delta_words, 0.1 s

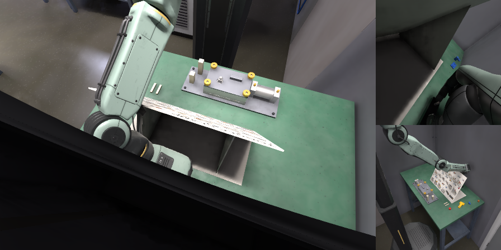R -51 544 81, -8 99 -11, 96 5 -29, 19, tips 21 30 149, 21 83 151, 8 54 76, -14 51 67. Base. Camera 1405, -1 92 40, 100 1 0

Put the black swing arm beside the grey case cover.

R left 1 up 4 away 1 tipnear 1 ccw 4 tipleft 2 close 15t501523494i504475492m500499501r500499501 B500500500
